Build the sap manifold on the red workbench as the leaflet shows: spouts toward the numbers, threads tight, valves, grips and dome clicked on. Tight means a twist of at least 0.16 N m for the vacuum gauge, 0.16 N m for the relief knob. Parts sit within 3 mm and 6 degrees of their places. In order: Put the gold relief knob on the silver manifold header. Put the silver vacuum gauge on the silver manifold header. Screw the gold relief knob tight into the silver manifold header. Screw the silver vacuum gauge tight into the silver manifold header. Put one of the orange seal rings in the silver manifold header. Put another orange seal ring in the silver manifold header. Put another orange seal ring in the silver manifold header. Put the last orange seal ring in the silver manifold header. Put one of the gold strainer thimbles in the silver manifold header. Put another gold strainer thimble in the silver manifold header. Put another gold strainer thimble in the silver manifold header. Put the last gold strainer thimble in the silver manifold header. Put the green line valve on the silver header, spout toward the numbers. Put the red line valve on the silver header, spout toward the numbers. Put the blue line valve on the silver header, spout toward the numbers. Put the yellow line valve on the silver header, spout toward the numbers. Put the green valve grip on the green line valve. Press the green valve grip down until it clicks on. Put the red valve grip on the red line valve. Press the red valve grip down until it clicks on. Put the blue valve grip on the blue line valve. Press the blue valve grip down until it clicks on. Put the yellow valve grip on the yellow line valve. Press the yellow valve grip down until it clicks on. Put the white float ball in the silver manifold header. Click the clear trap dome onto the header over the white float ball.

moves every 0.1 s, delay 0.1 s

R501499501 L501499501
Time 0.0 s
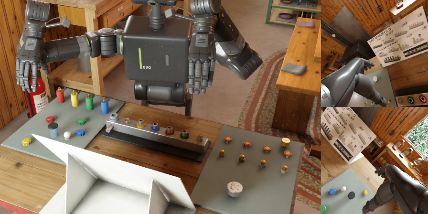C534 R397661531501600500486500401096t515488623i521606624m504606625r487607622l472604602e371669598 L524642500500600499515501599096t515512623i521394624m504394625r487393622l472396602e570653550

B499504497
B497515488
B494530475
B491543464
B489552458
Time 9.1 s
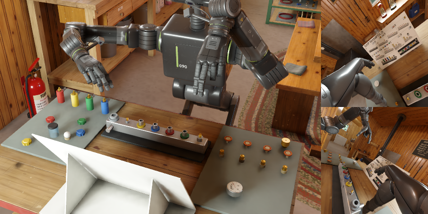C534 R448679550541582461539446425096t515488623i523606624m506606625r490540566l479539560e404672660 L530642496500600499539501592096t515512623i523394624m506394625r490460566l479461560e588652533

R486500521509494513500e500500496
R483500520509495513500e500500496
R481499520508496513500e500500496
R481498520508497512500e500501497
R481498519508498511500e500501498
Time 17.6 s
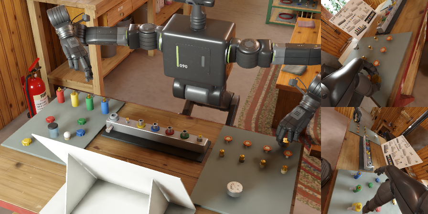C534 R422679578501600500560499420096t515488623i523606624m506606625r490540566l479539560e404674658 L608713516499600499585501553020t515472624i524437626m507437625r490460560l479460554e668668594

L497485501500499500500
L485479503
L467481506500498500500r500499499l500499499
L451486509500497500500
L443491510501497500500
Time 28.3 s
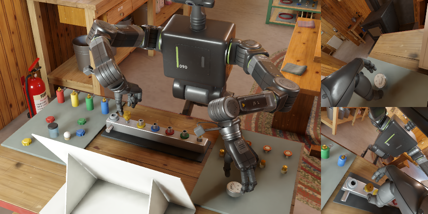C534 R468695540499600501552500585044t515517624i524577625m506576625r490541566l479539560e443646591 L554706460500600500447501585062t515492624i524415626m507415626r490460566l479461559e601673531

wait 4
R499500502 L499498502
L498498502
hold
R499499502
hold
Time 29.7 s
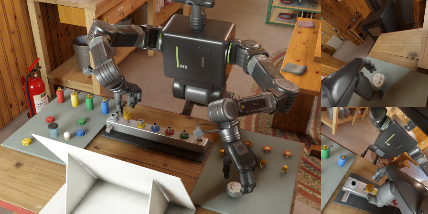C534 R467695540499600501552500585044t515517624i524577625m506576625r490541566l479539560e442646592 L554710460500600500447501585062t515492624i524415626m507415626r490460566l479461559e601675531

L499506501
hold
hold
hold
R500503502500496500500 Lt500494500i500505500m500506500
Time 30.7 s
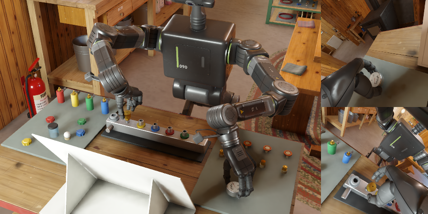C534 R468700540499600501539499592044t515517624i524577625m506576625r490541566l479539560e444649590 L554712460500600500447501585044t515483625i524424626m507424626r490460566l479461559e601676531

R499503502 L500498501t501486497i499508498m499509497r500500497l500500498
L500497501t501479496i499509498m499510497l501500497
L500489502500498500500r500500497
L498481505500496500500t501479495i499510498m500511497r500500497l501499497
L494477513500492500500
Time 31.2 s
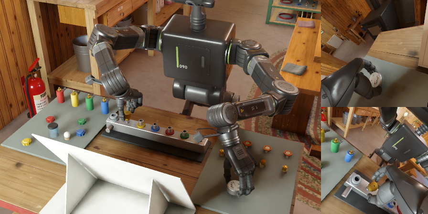C534 R468701540499600501537499593044t515517624i524577625m506576625r490541566l479539560e444649589 L554710460500600500446500584041t515482624i524426625m506426625r490460562l479461557e601676531

L490479523500488500500r500500497l500500498
L487482533500484500500t501480496r500499497l500500498e488490499
L485485540500482500500e489484500
L482485544500481499500r500499498l500499498e488470502
L482486544500481499500e485455504
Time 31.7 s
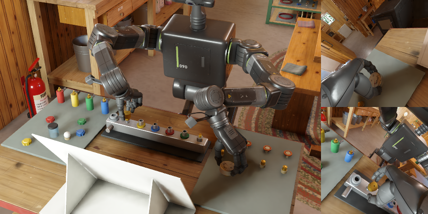C534 R468701540499600501537500593044t515517624i524577625m506576625r490541566l479539560e444649589 L547701476500600499425501566041t515482624i524426625m506426625r490459558l479460553e596667531

L483485544500480500500e485448508
L484485544501480500500r499499499l500499499e481448511
Re501502498 L484485544501480500500e478452514
L483486544501480500500e476457516
L483486544501480500500r500499499e475464516
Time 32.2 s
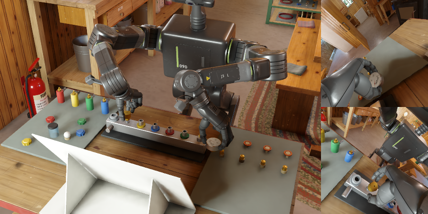C534 R468702541499600501537499593044t515517624i524577625m506576625r490541566l479539560e444649589 L538695497501600499407501538041t515482624i524426625m506426625r490458557l478459551e587643536

L484486542501481500500e475469516
L487488535501483500500e479475515
L490492526501485500500e483483512
L493498518501489500500e487490508
L495503512500493500500e491496504
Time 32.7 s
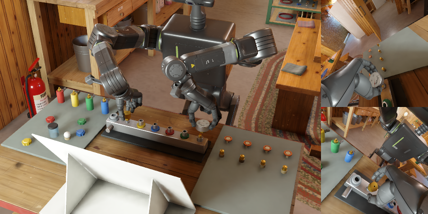C534 R467701541499600501537499593044t515517624i524577625m506576625r490541566l479539560e444649589 L532691513501600500401501511041t515482624i524426625m506426625r490458556l478458551e578632543

L498506507e494497503
L500506504e496498502
L501504502e496496503
L500502501e496496503
L500500501
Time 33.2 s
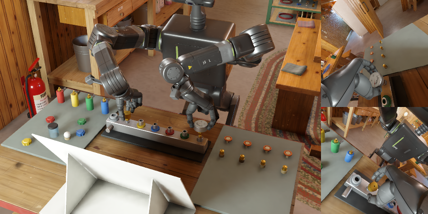C534 R467701541499600501537500593044t515517624i524577625m506576625r490541566l479539560e444649589 L531694514501600500400501509041t515482624i524426625m506426625r490458556l478458551e576630544

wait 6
R501498501 L501499501
hold
hold
R501499501
hold
hold
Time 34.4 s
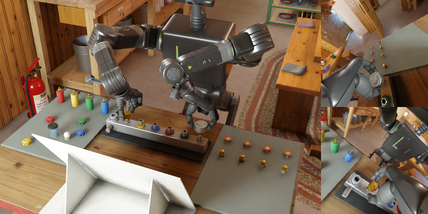C534 R468701540499600501537500593044t515517624i524577625m506576625r490541566l479539560e444649589 L531694514501600500400501509041t515482624i524426625m506426625r490458556l478458551e576630545

L501500500
L501502500
L501503500
L501504501
L501504501
L501505501
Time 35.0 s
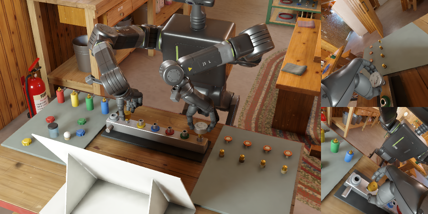C534 R468701540499600501537500593044t515517624i524577625m506576625r490541566l479539560e444649589 L532695514501600500400501509041t515482624i524426625m506426625r490458556l478458551e576630544

L501505501
L501504501
L501502501
L501501501
L501499501
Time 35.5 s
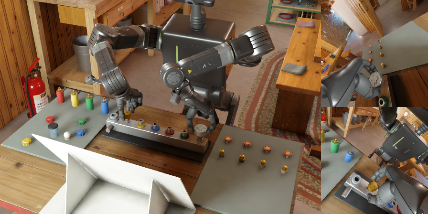C534 R468701541499600501537500593044t515517624i524577625m506576625r490541566l479539560e444649589 L532698514501600500400501509041t515482624i524427625m506426625r490458556l478458551e577631543

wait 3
L501499501
hold
Rt500503500i500497500m500497500
Rt500508500i500492500m500492500 Lt502481497m500510498r500499500
Rt500511500i500488500m500488500 Lt502482497i499509499m500509498e497498502
Rt500511500i500488500m500488500
Rt500508500i500495500m500495500 Lt502482497i499508499
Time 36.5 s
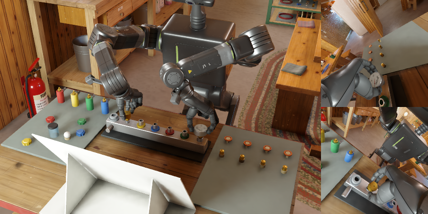C534 R468701540499600501537500593030t515524624i524569625m506569625r490541566l479539560e444649589 L532698514501600500400501509041t515483624i524427625m506426625r490457556l478458551e576631544

Rt500498500 Lm500508498
Rt500504499i499498499m500497498r500500499l500500499
Rt501510497i499494498m500494497r500500497l500500497 Lt501483497
Rt501514496i499493498m500493497l501500497
Rr500500497 Le497498502
R500498501500502500500t501514496i499492498m500492497r500500497l501501498 L501499501500502500500
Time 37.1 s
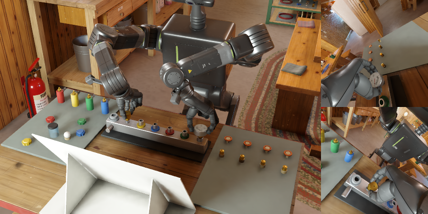C534 R468701540499600501537500593020t515529624i524564625m506564625r490541563l479539557e444649589 L532697514501600500400501509041t515483624i524427626m506426625r490457556l478458551e576630544

R501498501500515500500l501500498e495498504 L500499501500515500500e503493504
R501499501500529500500r500500497l500500498 L500499501500529500500
R501499501499538500500t502511497i498493498m500493498l500500498 L500499501500538500500
R501499501499539500500t501509498i498495499m500494499r500501497l500500498 L500500501500539500500
R500499501500539500500t502510497m500494498l500501498 L500500501500539500500
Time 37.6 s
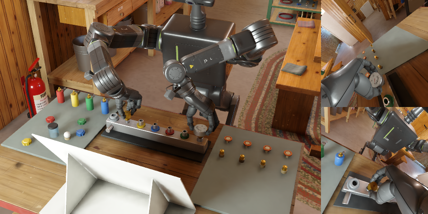C534 R468701540499600501565500576020t515529624i524563625m506563625r490540560l479540554e439648593 L532697514501600500409501540041t515483624i524427626m506426625r490457556l478458551e580627546

R500499501500538500500r500501498l500501498e470511524 L500500501500539500500
R500499501499539500500t502512497i499493498r499501498e468516525 L500500501500539500500
R500499501499539500500t502514496m499493497l500501499 L500500501500539500500
R500499501499539500500t502515496i499492497r500501499 L501499501500539500500
R500499501499539500500r500501499 L501499501500539501500
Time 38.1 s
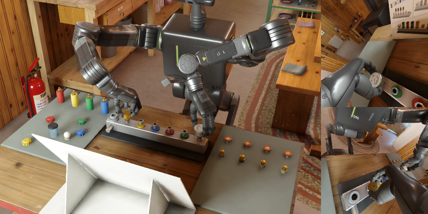C534 R467701540499600501598500520020t515528624i524563626m506563625r490542556l478541551e424652606 L532698514501600500454501589041t515482624i524427626m506426625r490457556l478458551e595626546

R500499501499539500500e484489532 L501499501500539501500
R500499501500539500500 L501500501500539500500
R500499501500539500500e493480528 L501500501500539500500
R500499501499539500500 L500500501500539500500e536518503
R500499501499539500500 L501500501500539501500
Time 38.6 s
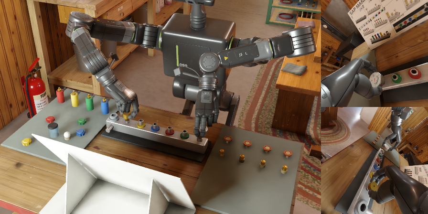C534 R467701540500600501585500448019t515529624i524563625m505563625r490543556l478542551e417644623 L532698514500600499527501596041t516483624i524427626m506426625r490457556l478458551e618635546

R500499501500539500500 L501499501500539501500
R500499501500538500500t501512497i498493498e509474512 L501500501500538500500
R500499501500537500500t501509498i499495499m501495499e512474508 L501500501500537500500
R500499501499537500500 L501500501500537500500
R500499501500537500500e522470498 L501500501501537500500
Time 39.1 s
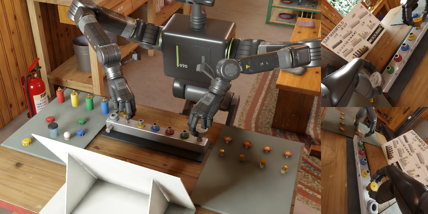C534 R467701540500600500542500409020t515529624i524563625m506563625r490543556l478542551e420633629 L532698513500600499577501564041t516482624i524427626m506426626r490457556l478458551e627643547

R500499501500538500500m500495498e516484492 L501500501501538500500
R500500501500539500500t501511497i498493498m500493497e509497486 L501500501501538500500
R500500501500540500500t502513497i498492498e506505480 L501500501500539500500t499483497
R500499501500540500500t502514496m499492497e506508476 L501500501500539500500
R500499501500539500500 L501500501501540500500
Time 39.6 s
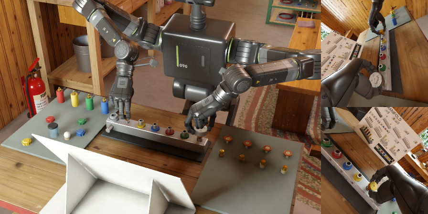C534 R466701541500600500478500403020t515529624i524564625m507563625r490543556l478542551e427626625 L532698513499600499600501504041t516482624i524426626m506426626r490457556l478458551e627652543

R500499501500539500500i498491497 L501500501501540500500
R501499501500540500500t501512497i498492498m500494498 L501500501500540499500e469508485
R501500501500540500500t501509497i499494498m501496498 L501499501500540499500
R500500501500539500500t501510497 L500500501500540499500
R500500501500538500500t502512497i499493498m500494498 L500500501501539499500e462504489
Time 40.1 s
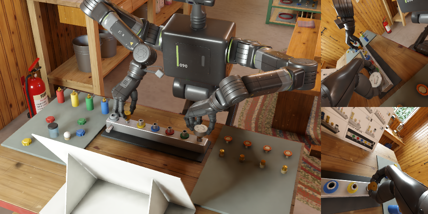C534 R467701541500600499421499438020t515529624i524563626m506563625r490543556l478542551e438623612 L532698513499600500580501440041t515482624i524426626m506425626r490457556l478458551e615657536

R501499501500539500500t502514497i498492498m500493498 L500500501500540499500
R501499501500539500500t502515496e520511475 L500500501500540499500e458496494
R500500501500538500500t502514496m500493497 L500499501500540499500
R500500501500539500500i498491497 L500499501500540499500e460496497
R500500501500539500500 L500500501500540499500e462492500
